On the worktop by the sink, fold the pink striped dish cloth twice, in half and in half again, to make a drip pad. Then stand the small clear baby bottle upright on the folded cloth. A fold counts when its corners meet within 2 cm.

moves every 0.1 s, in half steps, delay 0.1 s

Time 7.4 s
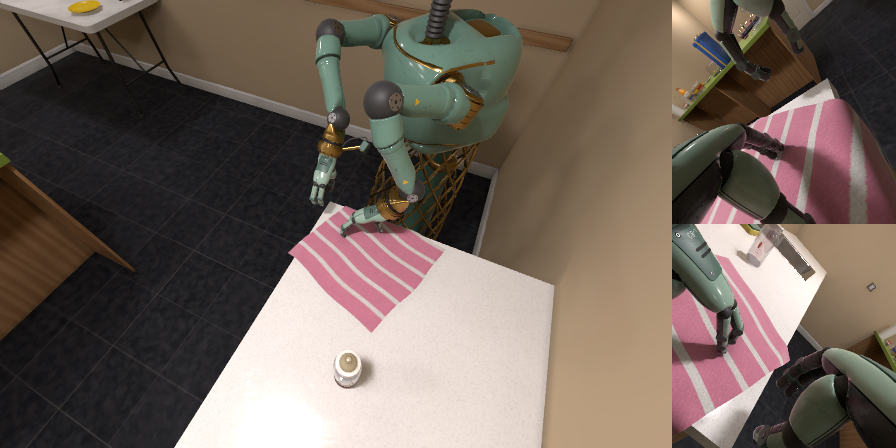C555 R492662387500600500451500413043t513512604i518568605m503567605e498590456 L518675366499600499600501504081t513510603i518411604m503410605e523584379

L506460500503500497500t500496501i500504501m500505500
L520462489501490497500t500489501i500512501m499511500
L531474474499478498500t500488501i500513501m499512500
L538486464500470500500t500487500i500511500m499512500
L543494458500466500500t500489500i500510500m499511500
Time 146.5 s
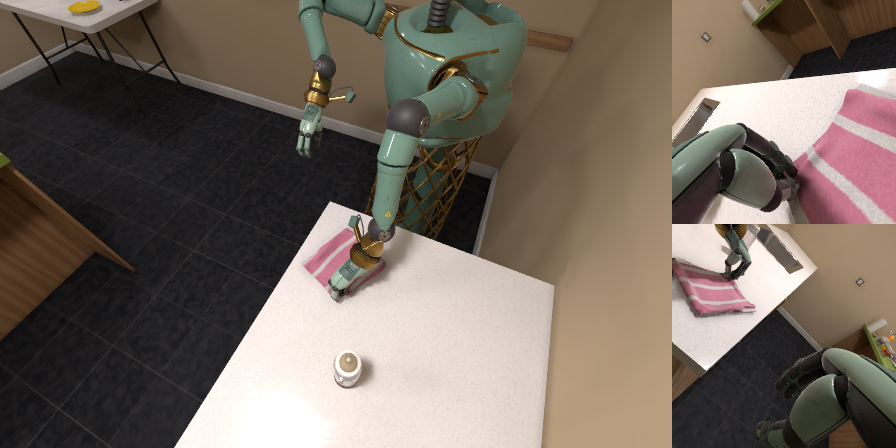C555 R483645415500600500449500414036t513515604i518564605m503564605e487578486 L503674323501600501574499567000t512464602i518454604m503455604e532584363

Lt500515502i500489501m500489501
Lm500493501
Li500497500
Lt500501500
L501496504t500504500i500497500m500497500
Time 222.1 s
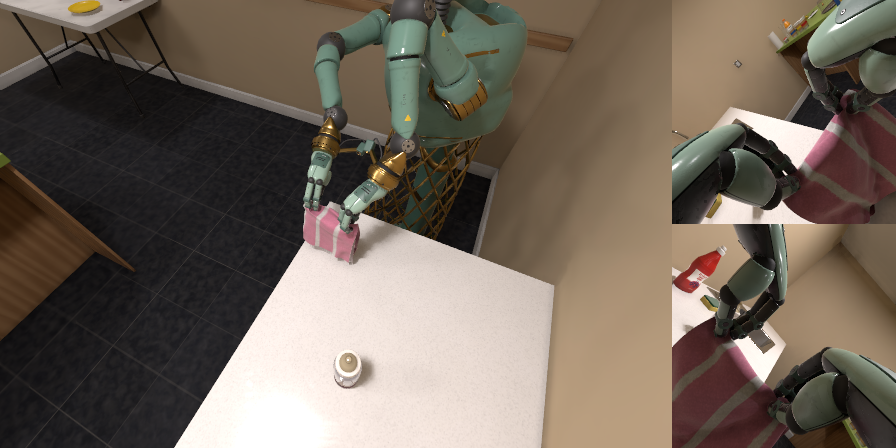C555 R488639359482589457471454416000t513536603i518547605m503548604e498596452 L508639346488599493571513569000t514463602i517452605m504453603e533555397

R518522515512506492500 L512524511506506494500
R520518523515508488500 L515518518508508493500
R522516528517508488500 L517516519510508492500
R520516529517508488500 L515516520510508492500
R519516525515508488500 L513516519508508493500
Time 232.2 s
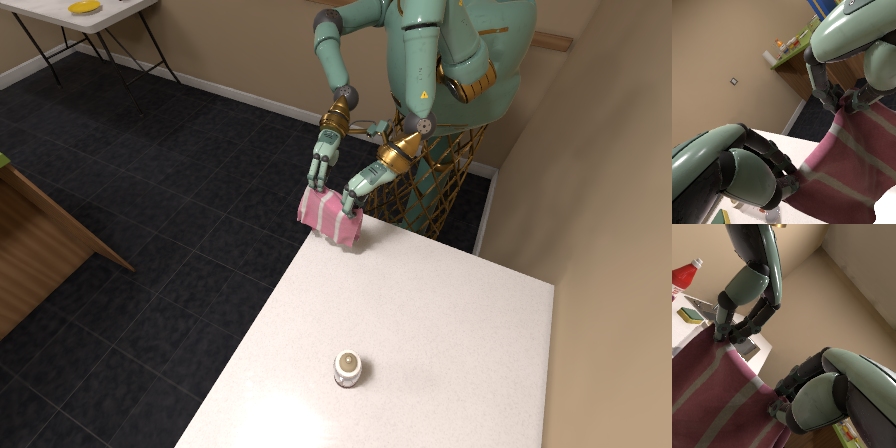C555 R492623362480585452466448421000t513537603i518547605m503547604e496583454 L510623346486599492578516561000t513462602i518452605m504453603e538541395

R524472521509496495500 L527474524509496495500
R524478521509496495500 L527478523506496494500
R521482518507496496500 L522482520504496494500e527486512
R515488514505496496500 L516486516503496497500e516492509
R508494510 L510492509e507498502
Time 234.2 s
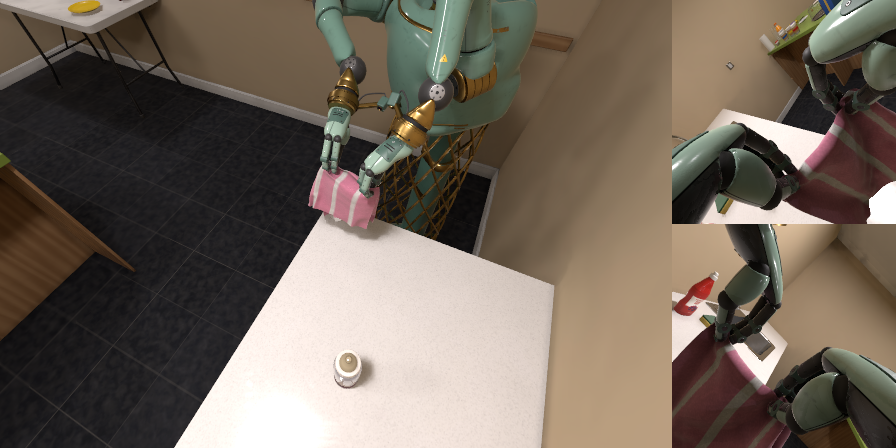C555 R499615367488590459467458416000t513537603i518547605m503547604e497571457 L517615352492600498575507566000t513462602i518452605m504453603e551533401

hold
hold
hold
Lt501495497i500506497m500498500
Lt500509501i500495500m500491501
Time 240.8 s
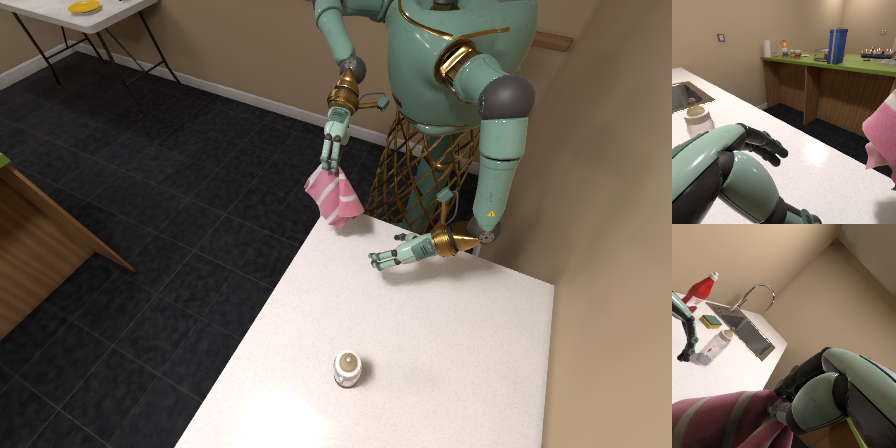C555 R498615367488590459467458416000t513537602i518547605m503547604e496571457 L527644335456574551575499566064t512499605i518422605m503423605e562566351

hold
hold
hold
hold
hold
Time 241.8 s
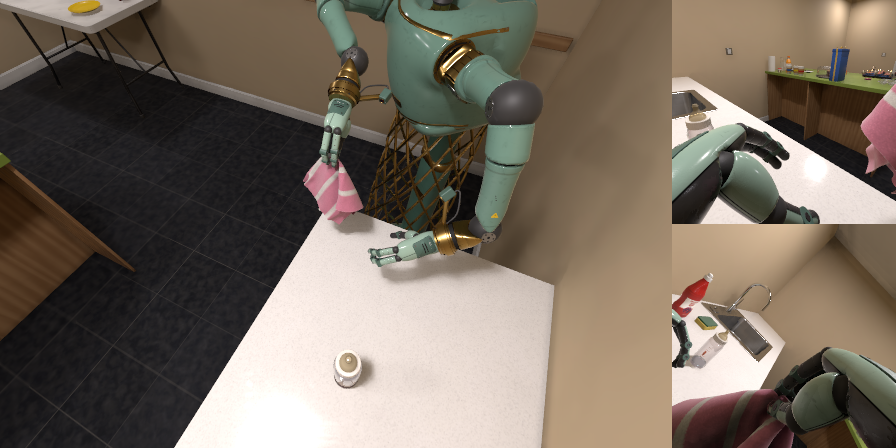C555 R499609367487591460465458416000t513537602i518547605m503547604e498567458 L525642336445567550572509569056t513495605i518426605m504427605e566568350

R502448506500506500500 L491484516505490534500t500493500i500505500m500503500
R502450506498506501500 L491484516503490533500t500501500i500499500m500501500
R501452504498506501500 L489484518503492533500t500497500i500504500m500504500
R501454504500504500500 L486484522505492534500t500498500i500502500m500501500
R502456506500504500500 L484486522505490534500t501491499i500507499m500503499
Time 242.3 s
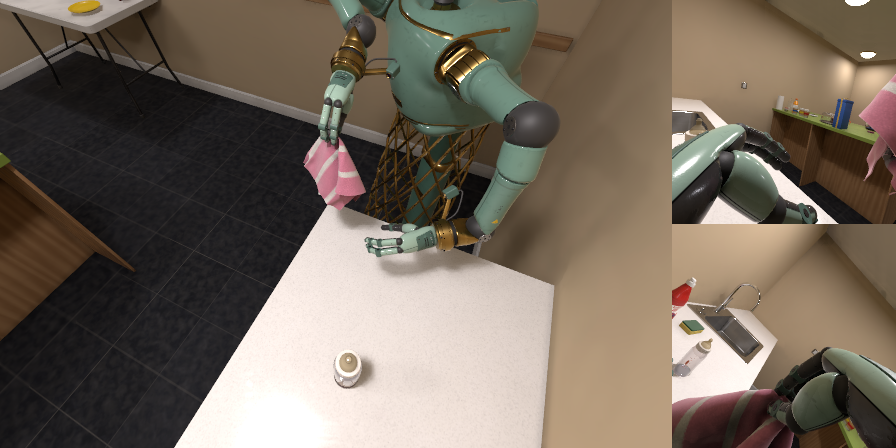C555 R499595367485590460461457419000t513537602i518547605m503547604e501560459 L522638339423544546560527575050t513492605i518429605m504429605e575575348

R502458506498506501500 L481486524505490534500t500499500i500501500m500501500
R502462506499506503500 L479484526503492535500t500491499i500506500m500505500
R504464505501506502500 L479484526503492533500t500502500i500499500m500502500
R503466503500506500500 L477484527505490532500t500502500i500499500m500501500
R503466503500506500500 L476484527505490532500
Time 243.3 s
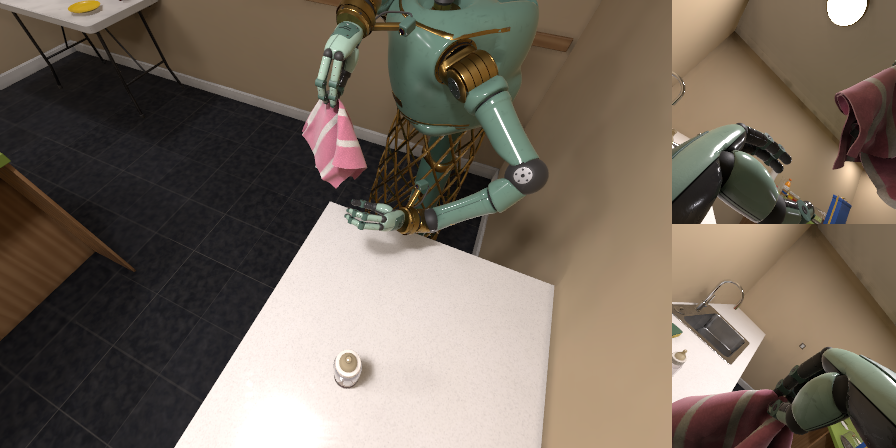C555 R499576367481591462454458422000t513537602i518547605m503547604e508553458 L509629350406487532523547585043t513488604i518433605m504433605e592610355

L503498503
hold
hold
hold
hold
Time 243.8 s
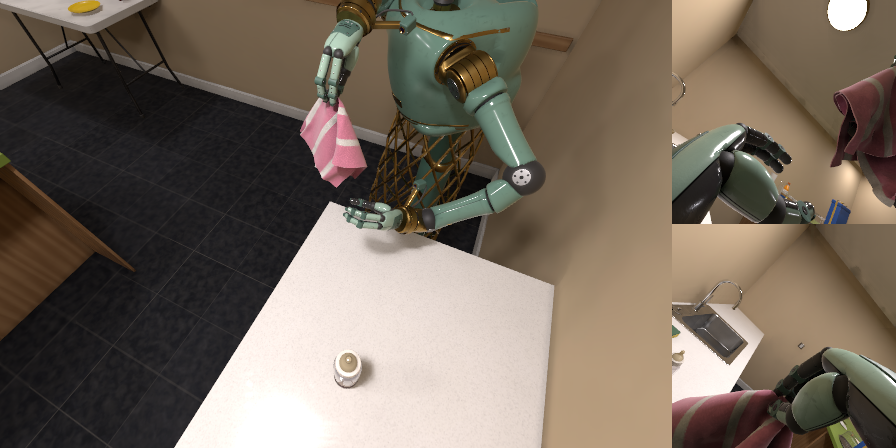C555 R499575367480590462453457423000t513537602i518547605m503547604e509553458 L509628350406486532523547586043t513488604i518433605m504433605e592611356

R503500508
hold
R502500506 L503498503
hold
hold
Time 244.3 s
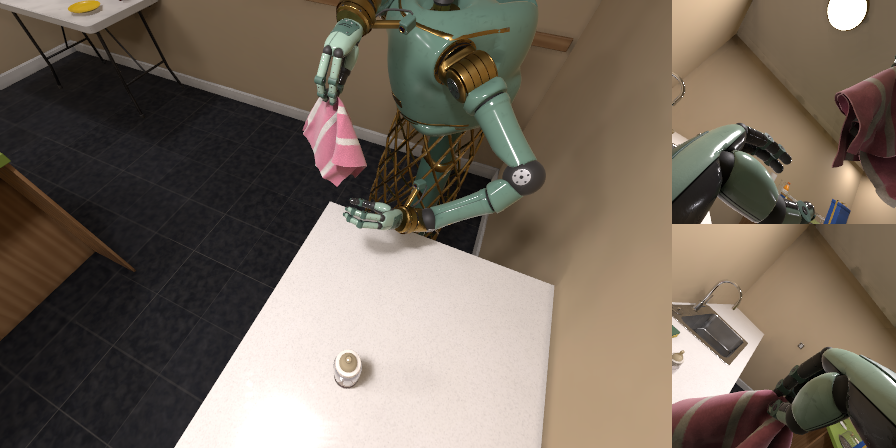C555 R499575367480590462453457423000t513537602i518547605m503547604e509553458 L509628350406486532523547586043t513488604i518433605m504433605e592610356

hold
L501498504
hold
L499494504t500499500
L491486511t500490499i500506499m500503499
L484480516t500499500i500501500m500501500
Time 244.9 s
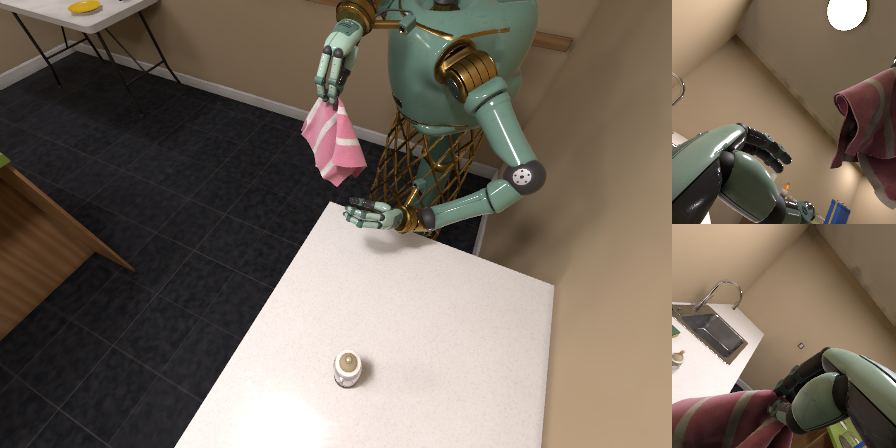C555 R499575367480590462453457423000t513537602i518547605m503547604e509553458 L508628351406486532523547586042t513488604i518433605m504433605e592610356

L481476517t501488498i500508499m500504499
L481474517t500502501i500500501m500501501e497508503
L483474518e502510506
L486472520
L489470518i500499500
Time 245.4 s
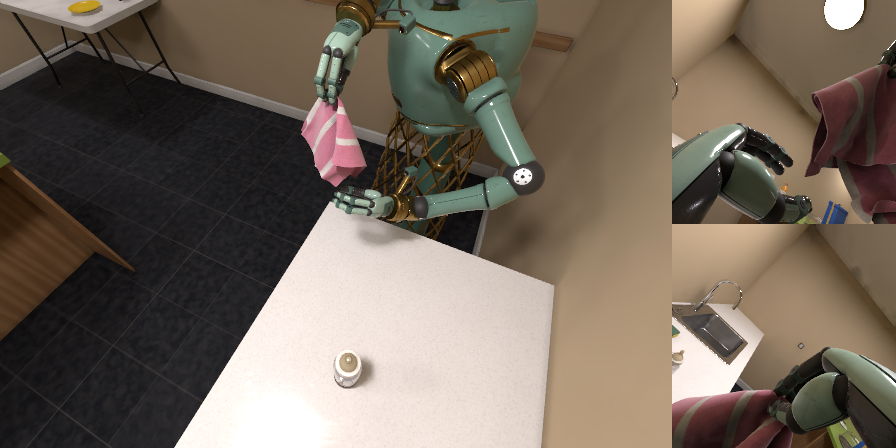C555 R499575367480590462453457423000t513537602i518547605m503547604e509553458 L502621355406486532522546586036t513484605i518436606m504435606e592611356

L491468516t500501500
L493472515
L494478513
L499488509
hold
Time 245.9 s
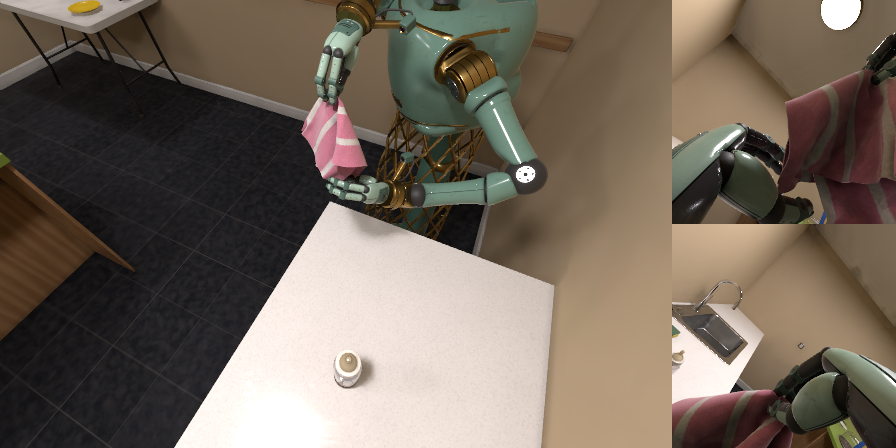C555 R499575367480590462453457423000t513537602i518547605m503547604e509553458 L500615358406486532523546586037t513485605i518436605m504435606e592609355

hold
L501498504
Lt500498500i500502500m500502500
L504494505t500494499i500503499m500502499
L504490507t500497500i500502500m500502500
L503492508t500495500i500505500m500505500
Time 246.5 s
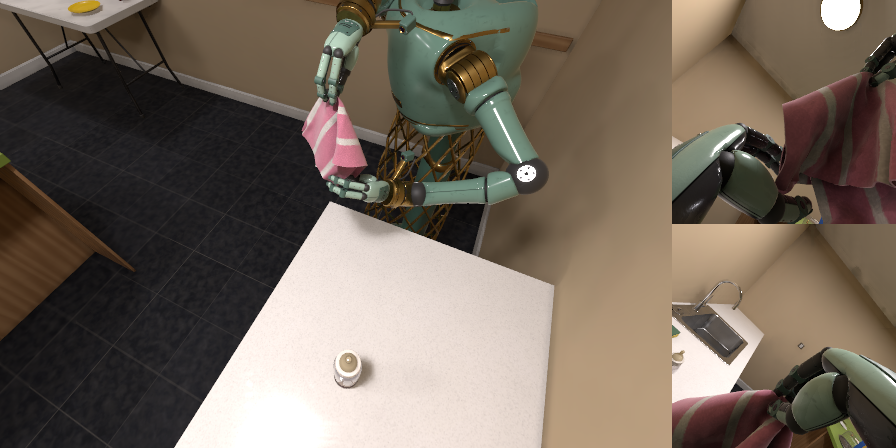C555 R499575367480590462453457423000t513537602i518547605m503547604e509553458 L500614358406486532523546586032t513482605i518438605m504437605e592608355

L502496506
Lt500499500i500502500m500503500
Lt501489498i500506499m500504499
Lt502479493i499513496m500507497
Lt503473490i499517495m500509497
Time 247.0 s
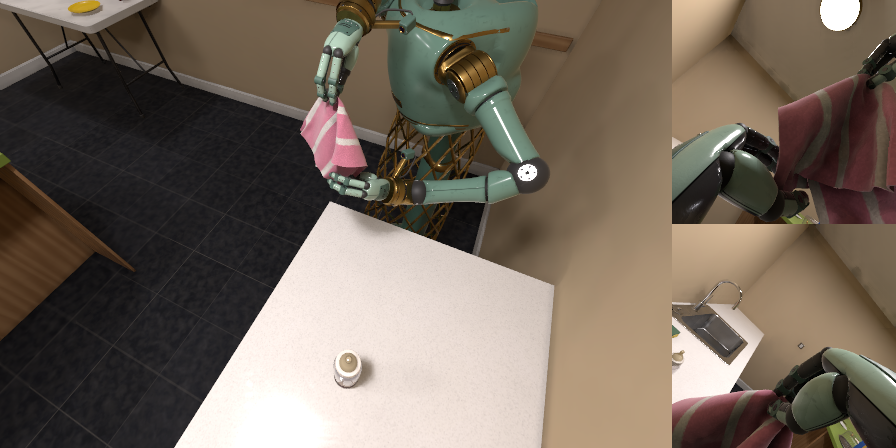C555 R499575367480590462453457423000t513537602i518547605m503547604e509553458 L500613358406486532523547586019t513475604i518444605m504443605e592607354

Lt502478490i499514495m500508497
Li500510496m500506498
Lt502485493i500512496m500505499
hold
Lt502488495i499514495m500504500
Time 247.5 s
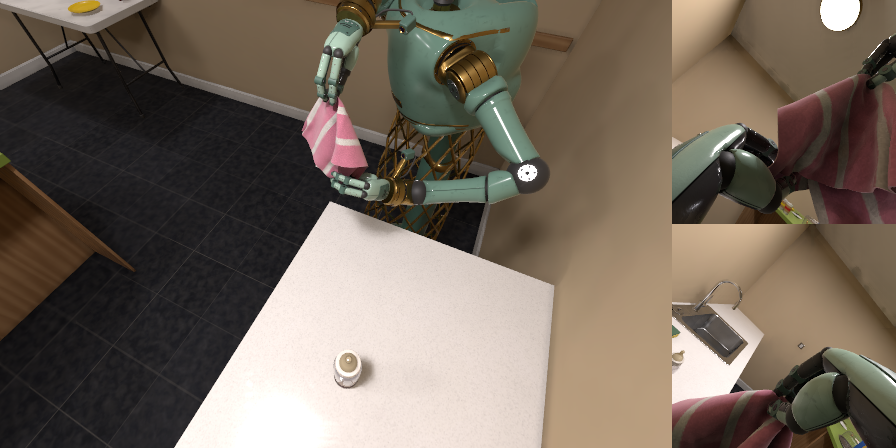C555 R499575367480590462453457423000t513537602i518547605m503547604e509553458 L500613358406486532523547586000t513459599i518452603m504452602e592607354

Lt502486493i499514494m500505499
Li499515494
Lt503485492i499516493m500505498
hold
Lm501505498
Lt505484492i503517493m501506498
hold
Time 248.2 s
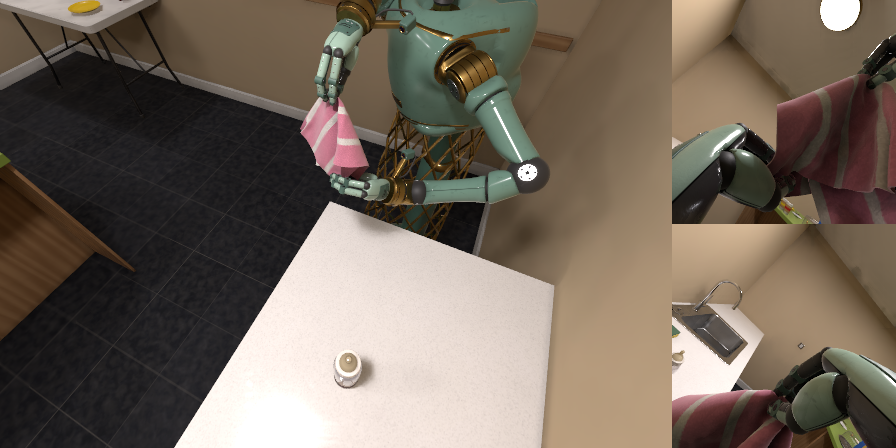C555 R499575367480590462453457423000t513537602i518547605m503547604e509553458 L500613358406486532523547586000t512459600i513451604m503453603e592607354

hold
Lt502484491i502519491m500506497
hold
hold
hold
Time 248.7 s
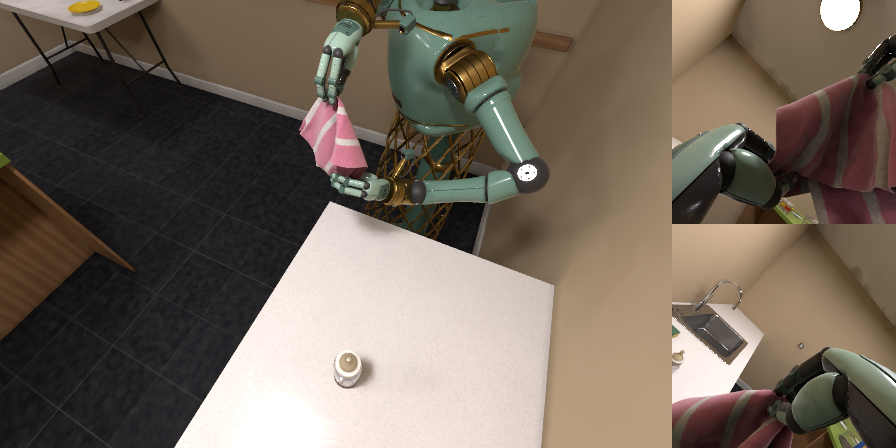C555 R499575367480590462453457423000t513537602i518547605m503547604e509553458 L500613359406486532523546586000t514458600i515451605m503456603e592607354

hold
Li502519492
hold
hold
Lt502483491i501519491
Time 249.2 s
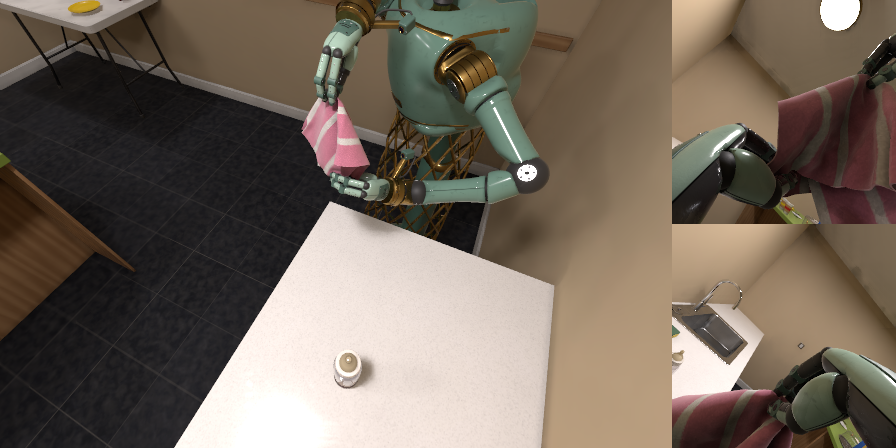C555 R498575367481590462453457423000t513537602i518547605m503547604e509553458 L500613359406486532523546586000t514459600i516452605m503457603e592607354

Lm501504498
hold
Li500520491
Lm500505498
hold
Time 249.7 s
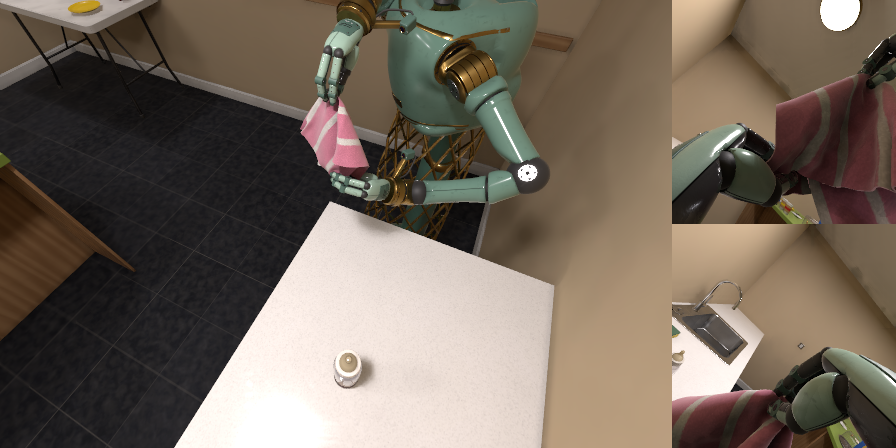C555 R499575367480590462453457423000t513537602i518547605m503547604e509553458 L500613358406486532523547586000t516458601i518451606m504457603e592607354

Lt500482490
Li497520491
hold
Li497521490m501504498
hold
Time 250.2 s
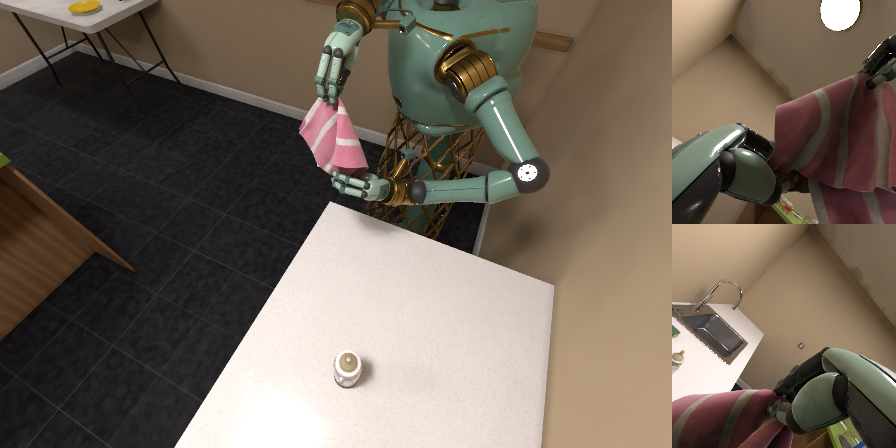C555 R499575367480590462453457423000t513537602i518547605m503547604e509553458 L500613359406486532523546586000t515457601i518451606m503458603e592607354

hold
hold
hold
hold
Lt501482490
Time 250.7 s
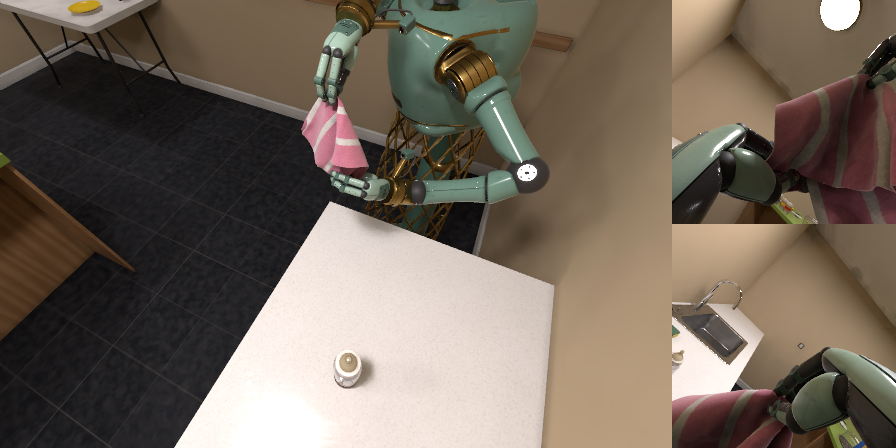C555 R498575367481590462453457423000t513537602i518547605m503547604e509553458 L500613358406486532523546586000t516457601i518451606m504458603e592607354

hold
hold
Lm500505497
hold
Lt501481489
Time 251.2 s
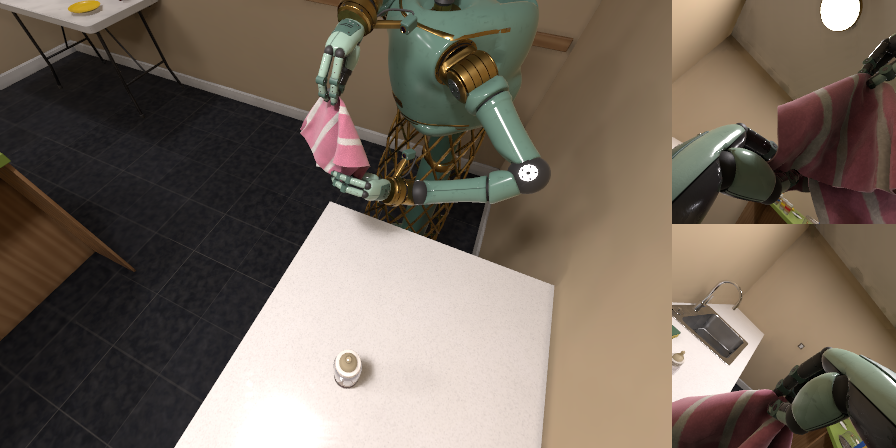C555 R499575367480590462453457423000t513537602i518547605m503547604e509553458 L501613358406486532522547586000t516458601i518451606m504457604e592608354

L497500503i498522490
hold
hold
R508500506500500500500
L506498504m500506497
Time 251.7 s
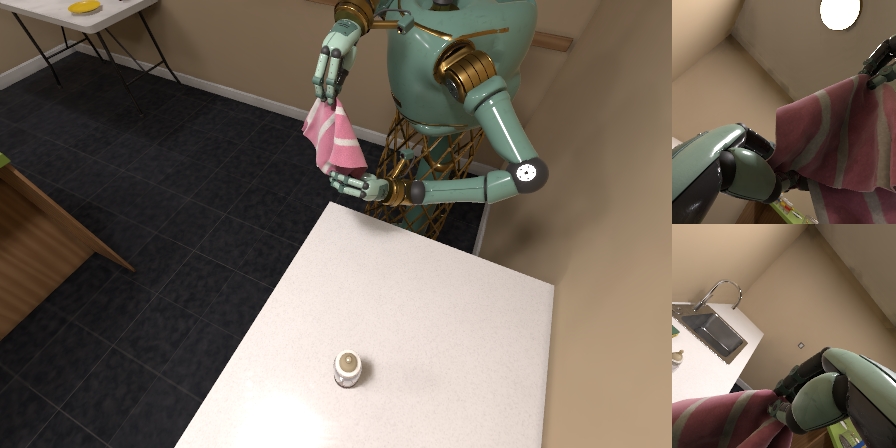C555 R498575367481590462453457423000t513537602i518547605m503547604e509553458 L500613358406486532523546586000t516457601i518451606m504458603e592607354

hold
hold
Li498523489
hold
hold
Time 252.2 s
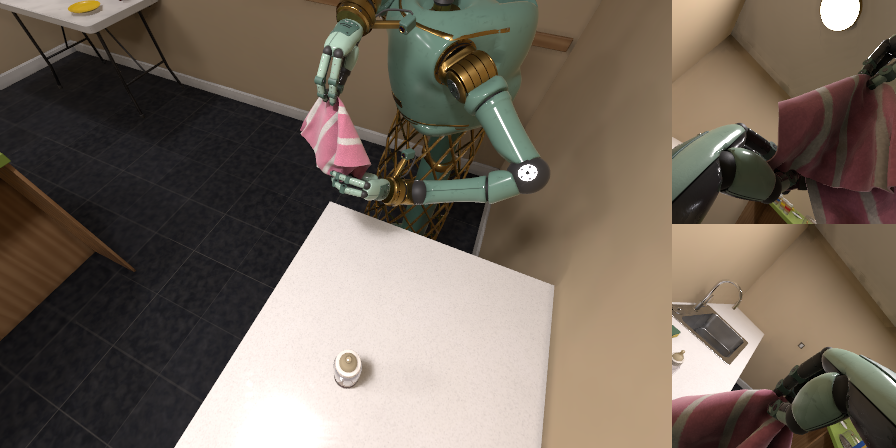C555 R499575367481590462453458423000t513537602i518547605m503547604e509553458 L500613358406486532523547586000t516457601i518451606m503460602e592607354

Lt500481489
Lm501502499
hold
hold
hold
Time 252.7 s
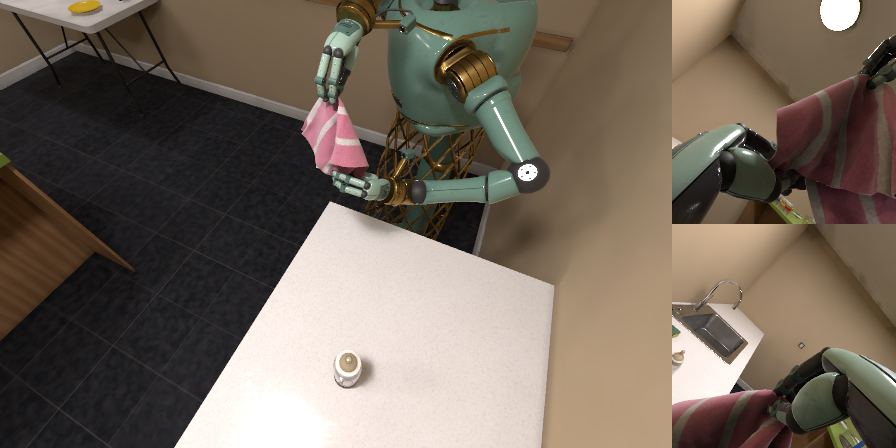C555 R499575367481590462453458423000t513537602i518547605m503547604e509553458 L500613359406486532523547586000t516457601i519451606m504462601e592607354

hold
hold
R502506506 L503506503
R504520505e501526491 L503520503e501526504
R503536503e503544490 L501534504e501542502
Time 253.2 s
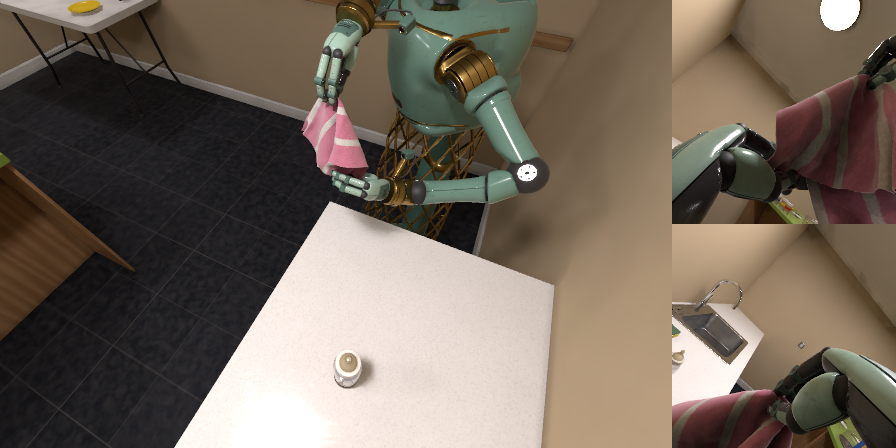C555 R498576367481590462453458423000t513537602i518547605m503547604e509553458 L500614359406486532523546586000t517457601i519451606m504461602e592608355

R501544504e504550492 L501542502e497546499
R501542504e502548493 L501540502e497542499
R502532506e502540493 L501530504e497534499
R502516506e504522492 L502514506e497516499
Re504508492 Le497504499
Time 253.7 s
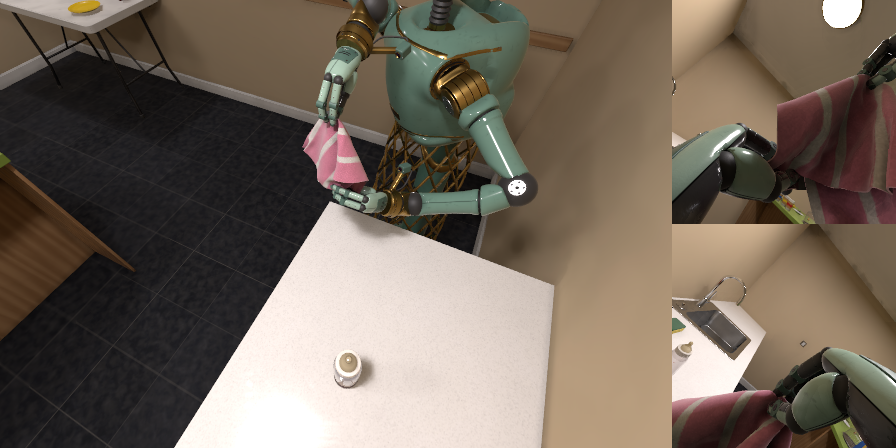C555 R499586367481591462453458423000t513537602i518547605m503547604e508564458 L500624358406486532523546586000t517457601i519451606m504461602e592619355

hold
hold
hold
hold
hold
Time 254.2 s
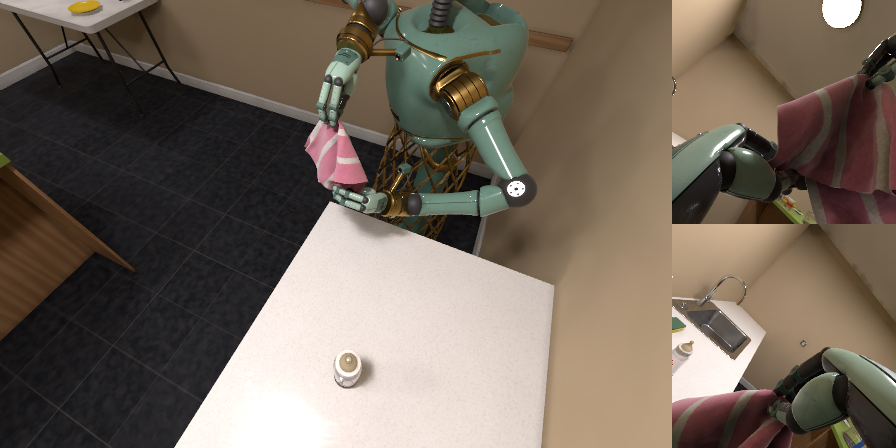C555 R499587367481590462453457423000t513537602i518547605m503547604e509564458 L500624359406486532523547586000t517457601i519451606m504462602e592619355

R502500506
Le505514509
Le512522515
R496502512500502500500 L500492500495498498500e511516513
R482504521499506503500 L497480497487496494500e509494501
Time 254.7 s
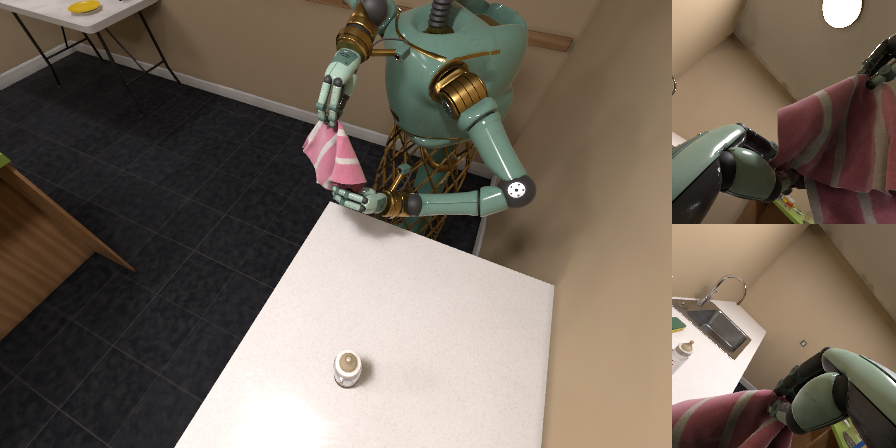C555 R499587367481590462453458423000t513537602i518547605m503547604e509564458 L500624359406486532523547586000t517457601i519451606m504462602e594621356

R469506527497508503500 L494470494479494488500e504470488
R461508535498510505500 L490464491476492485500
R457510536498512505500 L489462491473492484500
R455508536498512505500 L489460491473492484500
R459508535498512505500 L491460492473492484500
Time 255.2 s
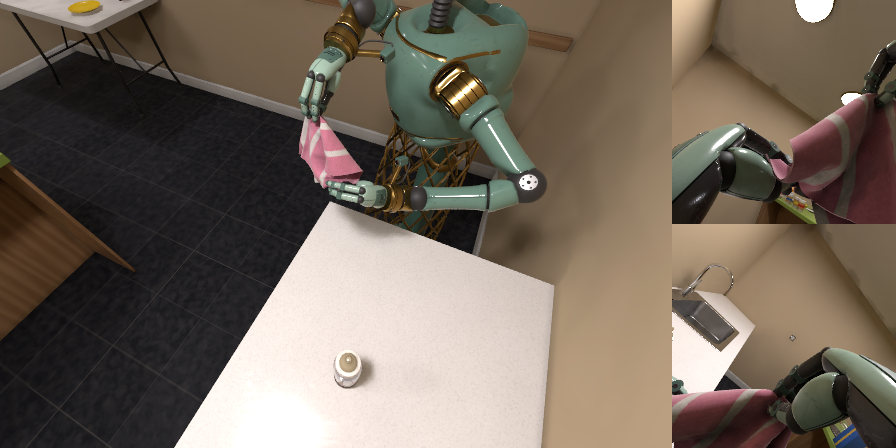C555 R489588373475589462449454427000t513537602i518547605m503547604e504563464 L498617356404503528524559577000t517457601i519451606m504462602e595614354

R463510534498512505500 L491458492471490484500
R465510529497510503500 L492456494471490484500
R469510526497508503500 L491456499471492483500
R472512522499506503500 L490454501471492483500
R476512517499504503500 L489452504471490483500
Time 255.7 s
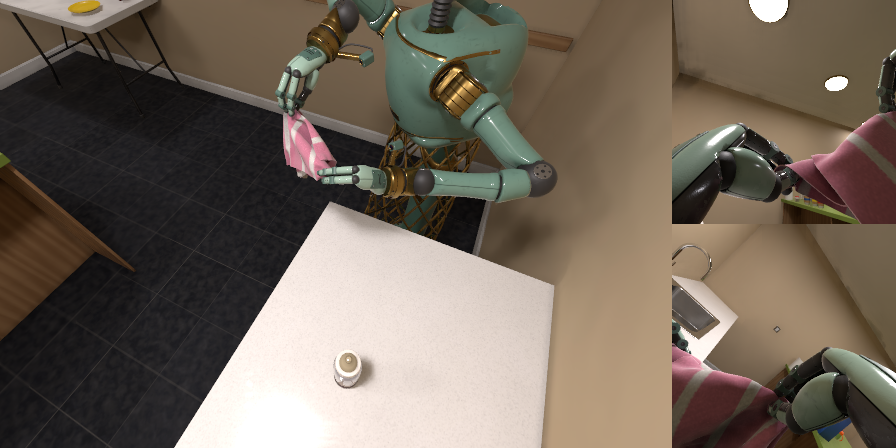C555 R478591381467587462444450434000t513537602i518547605m503547604e500563471 L494606353405527515531574560000t517457601i519451606m504462601e596608353

R480512515499504503500 L488452508471490483500
R482512515 L489452510471490483500
R483514512498502501500 L491450510471490483500
R487514511498502501500 L491448511469490483500
R489510512499502503500 L490450514471492483500
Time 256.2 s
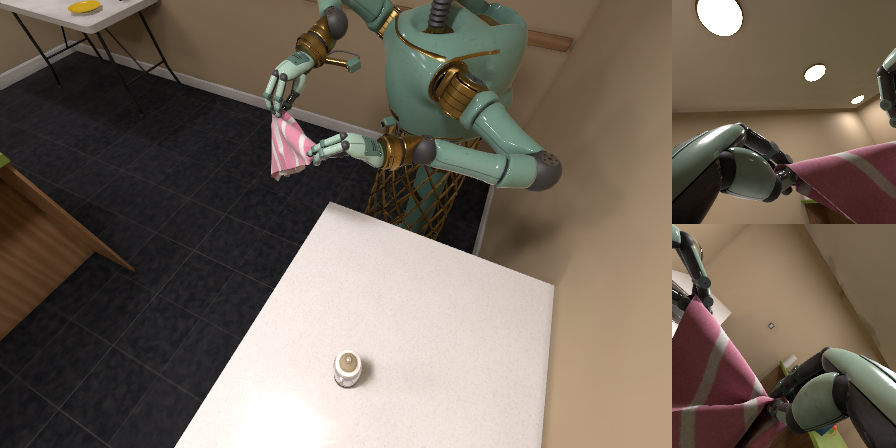C555 R472594384465586462443449436000t513537602i518547605m503547604e497565472 L491595353410543499539581543000t517457601i519451606m504462601e593602351

R492508513499502503500 L489450517473492484500
R496506514500502500500 L491450518476494485500
R501504515 L493448522482494489500
R505502515501500497500 L494448525485496493500
R509500514 L494448525485496493500
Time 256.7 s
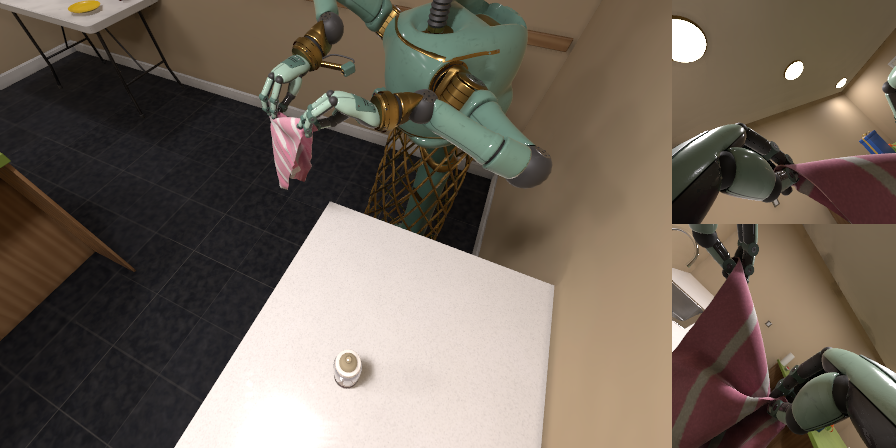C555 R470596386464585462442448437000t513537602i518547605m503547604e496565474 L488582357418554482549583527000t517456601i519451606m504462601e583595348

R509500514502500499500 L496452525485496493500
R508500512504500499500 L497460522487496494500
R508500510 L499474515492498496500
L501488508
hold
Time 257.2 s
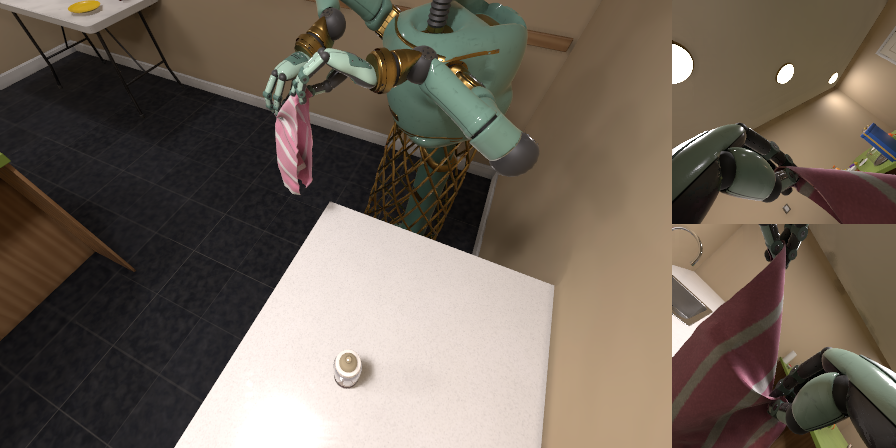C555 R471596389466587464441450436000t513537602i518547605m503547604e496564476 L486571361422557473554582519000t517456601i519451606m504462601e574588347

hold
hold
hold
hold
hold
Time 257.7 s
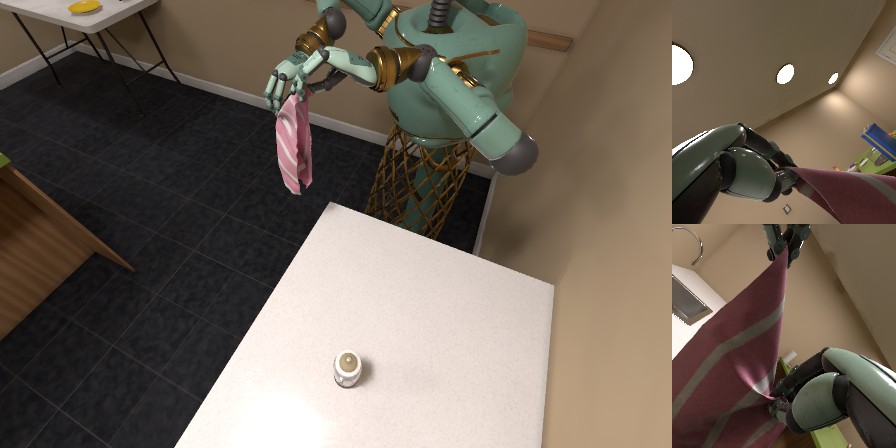C555 R471596388466587464441450436000t513537602i518547605m503547604e496564476 L486571361422557473553582519000t517456601i519451606m504462601e574588347

hold
hold
hold
hold
hold
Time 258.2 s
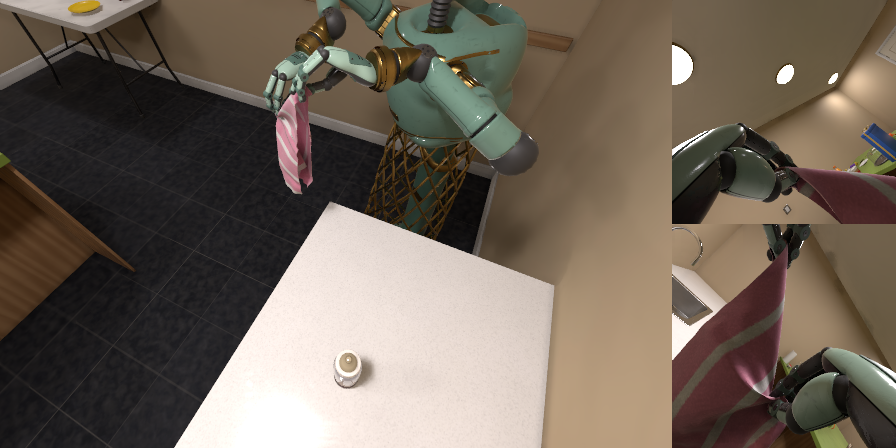C555 R471596389466587464441450436000t513537602i518547605m503547604e496564476 L486571361422557473553582519000t517456601i519451606m504462601e574588347

hold
hold
hold
hold
hold
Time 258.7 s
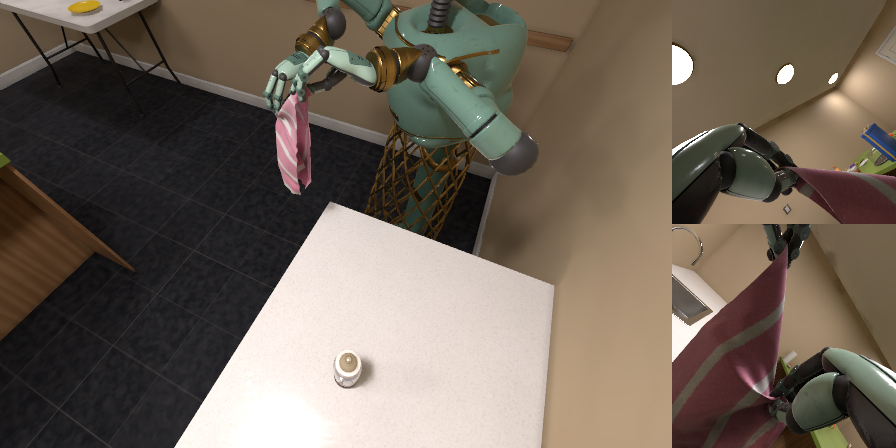C555 R471596389466587464441450436000t513537602i518547605m503547604e496564476 L486571361422557473553582519000t517456601i519451606m504462601e574588347

hold
hold
hold
hold
hold
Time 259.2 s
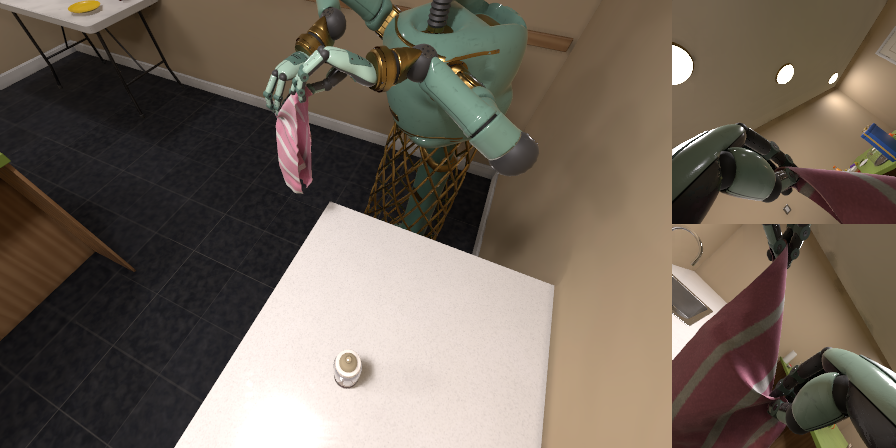C555 R471596389466587464441450436000t513537602i518547605m503547604e496564476 L486571361422557473553582519000t517456601i519451606m504462601e574588347

hold
hold
hold
Rt502514494 Lt500483490i497522490
Rt501504498i500496498m500504500 Lt499484491i497521490m500501499
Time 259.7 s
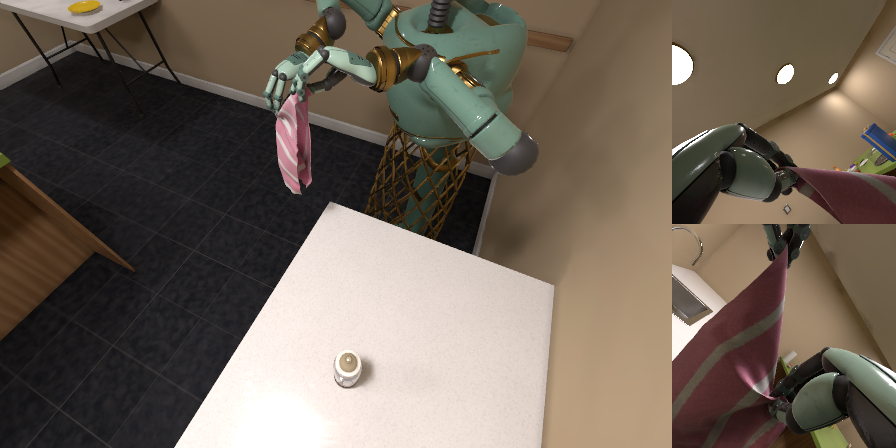C555 R471596389466587464441450436000t513537602i518547605m503547604e496564476 L486571361422557473553582519000t517456601i519451606m504462601e574588347

Rt500486502i500510500m500514502 Lt499486492i497520491m500501500
Rt499476502i500519500m500517501 Lt498487493i497519492m499500500
Rt499474502i500520500m500516501
R501500504t500484500i500513500m500509500 Lt499488494m500499500
Rt500493500i500504500 Lt501488494i501519492
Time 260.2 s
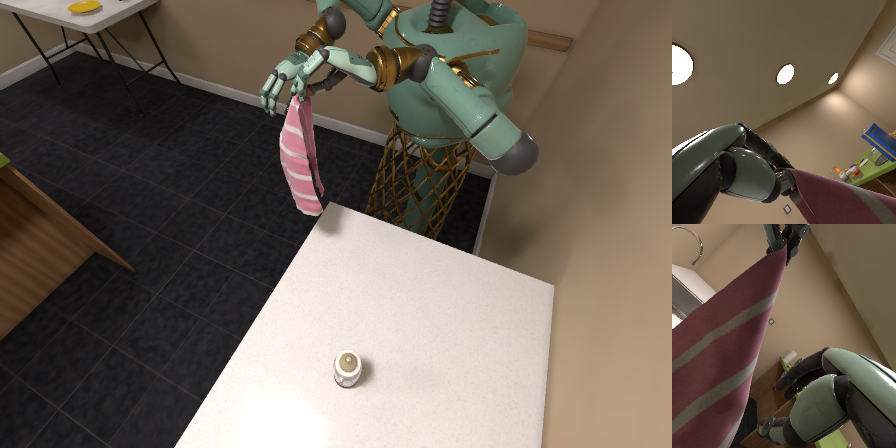C555 R471597389466587464441450436041t513513605i518567605m503566605e496564476 L486570361422557473553582519000t514457601i515450606m503462601e574588347

hold
Lt501489494m500499501
hold
R503498508
R502488518
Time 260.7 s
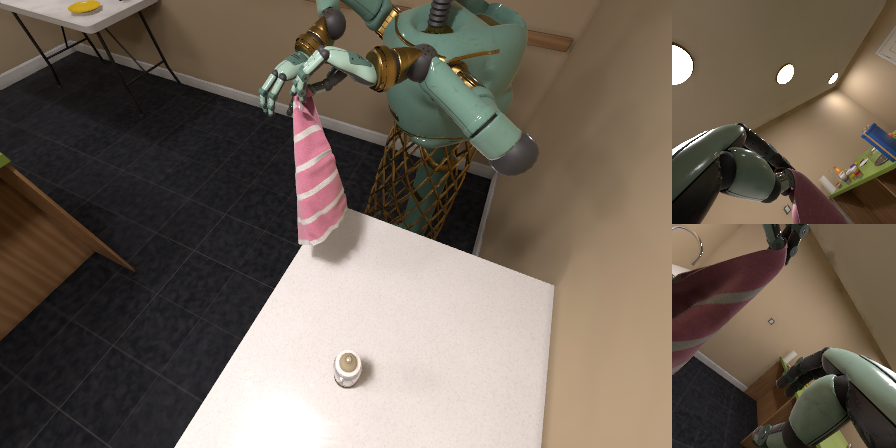C555 R471597389466587464441450436044t513511605i518567605m503567605e496564476 L486570361422557473553582519000t514457601i515450606m504462601e574588347

R502476531
R503474539
R504480541497500499500t500499500i500502500m500502500 Li502518493
R505498534487502492500e483512531 Lt501489495
R509518526476504485500
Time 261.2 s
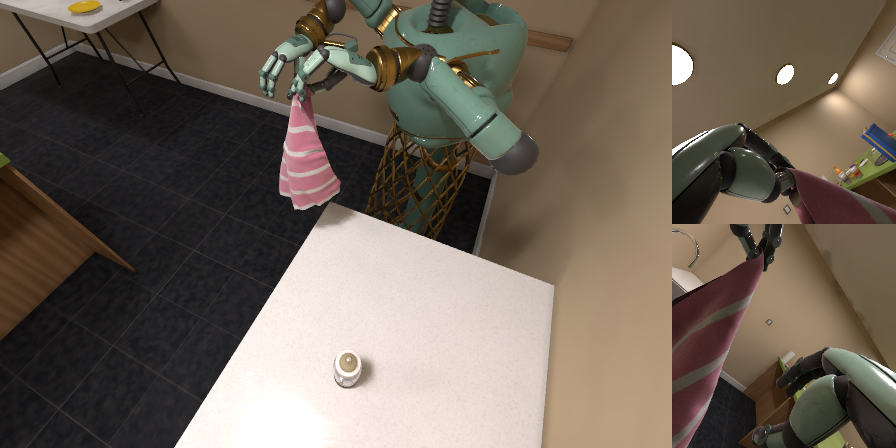C555 R472592397468586460440449439045t513511605i518568605m503568605e495562486 L486570362422557473553582519000t516457601i518450607m504462601e574588347

R511532520471504484500
R513540514471502484500
R515542512473502482500
R515542514473504482500
R513542514471504483500
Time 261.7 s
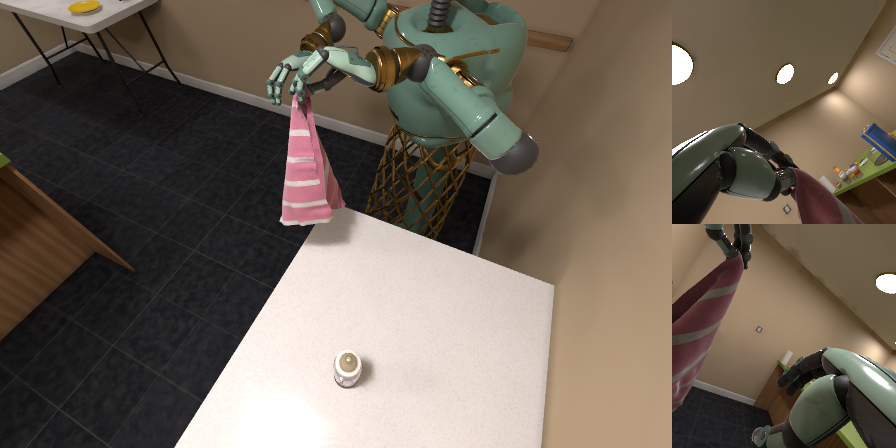C555 R475602400479576439429445455046t513510605i518569605m503569605e488574492 L486571361422557473554582519000t517456602i519450607m504462602e574588347

R513542514471502483500
R514542516471502484500
R513544514471504484500
R515544512473504482500
R515540512473502484500e494574506
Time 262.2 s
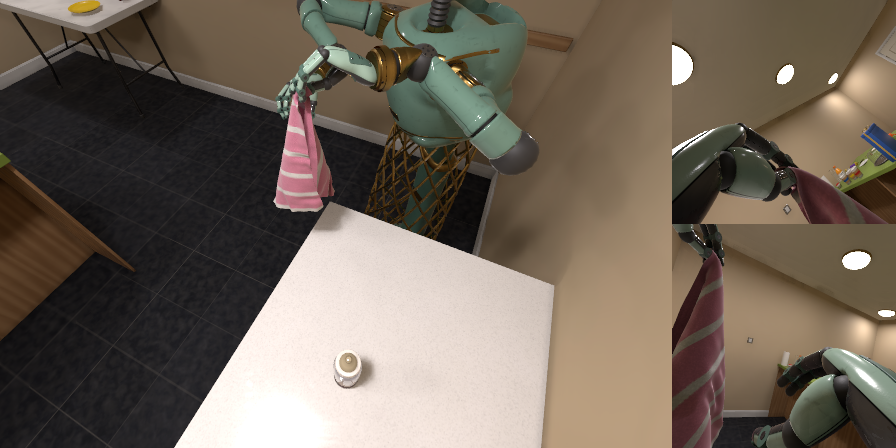C555 R479613403488560421419448473046t513510605i518569605m503569605e483592495 L486570362422557473553582519000t517456602i519450607m504462602e574588347

R513532513476502487500
R510524509484502491500
R506514506492500496500
R503504503497500499500
R501500504
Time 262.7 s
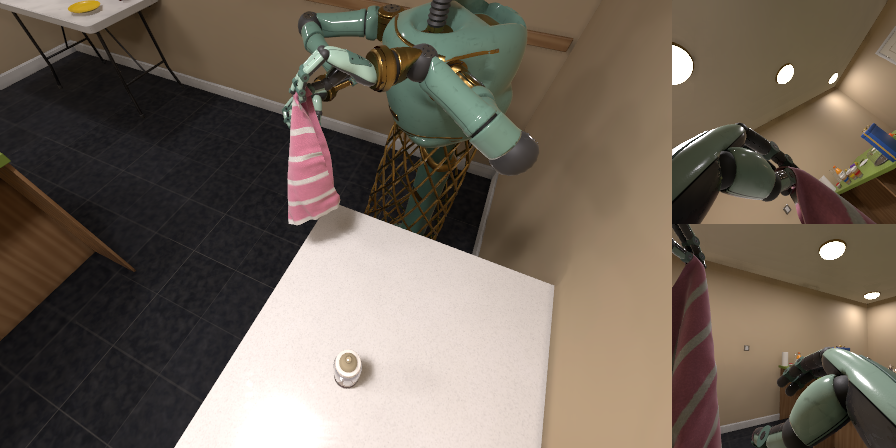C555 R481618404491550414415450480046t513510605i518569605m503569605e483602497 L486570361422557473553582519000t517456602i519450607m504462602e574588347

hold
hold
hold
hold
hold
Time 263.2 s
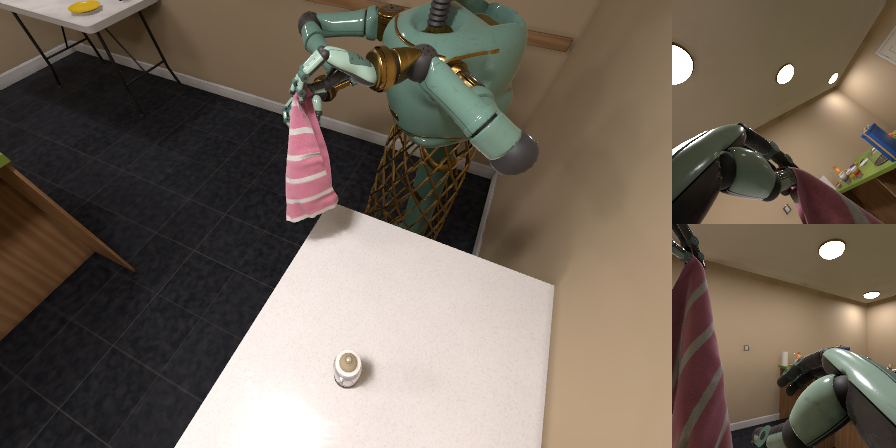C555 R481618404491550414415451480046t513510605i518569605m503569605e483602497 L486570361422557473553582519000t517456602i519450607m504462602e574588347

hold
hold
hold
hold
hold
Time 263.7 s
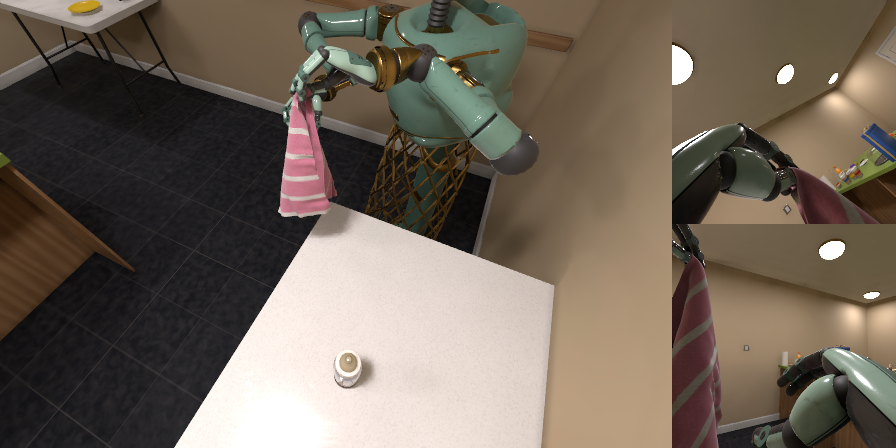C555 R481618404491550414415451480046t513510605i518569605m503569605e483602497 L486570361422557473553582519000t517456602i519450607m504462602e574588347

hold
hold
hold
hold
hold
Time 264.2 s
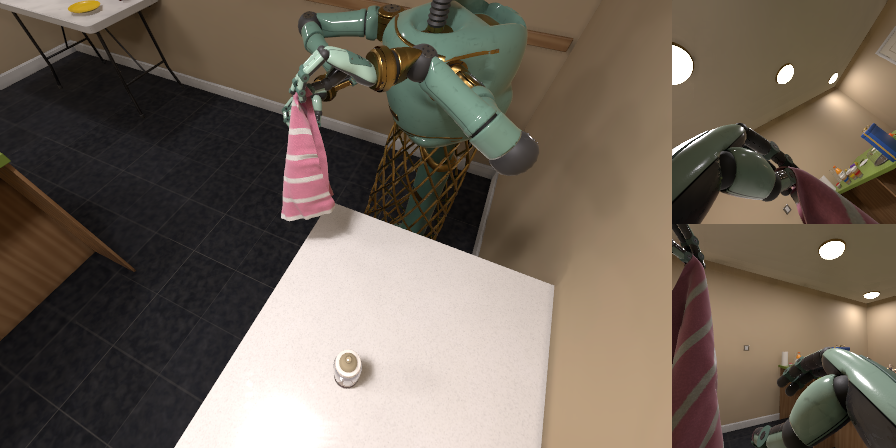C555 R481618404491550414415451480046t513510605i518569605m503569605e483602497 L486570361422557473553582519000t517456602i519450607m504462602e574588347

hold
hold
hold
hold
hold
